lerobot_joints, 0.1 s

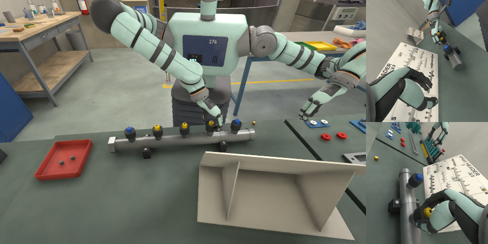R joints 116 35 -108 119 -139 39 -115, 384 66 111, 0 0 -100, 51 86 0, 29, tips 13 19 104, 20 61 105, 5 61 105. L joints 0 71 29 121 130 -100 7, 368 374 189, 0 0 -100, -64 77 0, 24, tips 12 -21 104, 20 -58 105, 6 -58 105. Torso joints 235. Base. Camera 860 45 528, -75 -13 -65, -18 98 0
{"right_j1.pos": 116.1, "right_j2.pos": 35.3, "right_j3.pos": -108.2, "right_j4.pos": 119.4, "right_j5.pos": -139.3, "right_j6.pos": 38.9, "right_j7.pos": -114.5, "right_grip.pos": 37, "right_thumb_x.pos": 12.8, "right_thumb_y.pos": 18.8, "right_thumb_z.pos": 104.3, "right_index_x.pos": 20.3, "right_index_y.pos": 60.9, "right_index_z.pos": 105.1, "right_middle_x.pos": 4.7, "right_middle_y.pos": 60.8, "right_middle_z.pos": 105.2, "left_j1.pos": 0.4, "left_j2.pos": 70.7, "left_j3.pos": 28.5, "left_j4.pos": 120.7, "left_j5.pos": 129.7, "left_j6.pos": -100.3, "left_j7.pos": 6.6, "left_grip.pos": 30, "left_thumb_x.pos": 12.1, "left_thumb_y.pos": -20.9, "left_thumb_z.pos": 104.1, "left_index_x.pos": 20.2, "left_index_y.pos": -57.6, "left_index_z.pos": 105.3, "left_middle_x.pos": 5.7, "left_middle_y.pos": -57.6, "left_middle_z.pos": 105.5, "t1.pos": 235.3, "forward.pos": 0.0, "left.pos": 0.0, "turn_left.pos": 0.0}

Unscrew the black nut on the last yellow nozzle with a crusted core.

{"right_j1.pos": 116.0, "right_j2.pos": 35.4, "right_j3.pos": -108.1, "right_j4.pos": 119.3, "right_j5.pos": -139.1, "right_j6.pos": 38.9, "right_j7.pos": -114.4, "right_grip.pos": 18, "right_thumb_x.pos": 12.8, "right_thumb_y.pos": 36.8, "right_thumb_z.pos": 99.3, "right_index_x.pos": 19.3, "right_index_y.pos": 51.9, "right_index_z.pos": 103.1, "right_middle_x.pos": 5.7, "right_middle_y.pos": 52.8, "right_middle_z.pos": 102.2, "left_j1.pos": 0.5, "left_j2.pos": 70.7, "left_j3.pos": 28.4, "left_j4.pos": 120.8, "left_j5.pos": 129.7, "left_j6.pos": -100.3, "left_j7.pos": 6.7, "left_grip.pos": 30, "left_thumb_x.pos": 11.8, "left_thumb_y.pos": -20.9, "left_thumb_z.pos": 104.5, "left_index_x.pos": 20.0, "left_index_y.pos": -58.4, "left_index_z.pos": 105.3, "left_middle_x.pos": 5.8, "left_middle_y.pos": -57.8, "left_middle_z.pos": 105.5, "t1.pos": 235.4, "forward.pos": 0.0, "left.pos": 0.0, "turn_left.pos": 0.0}
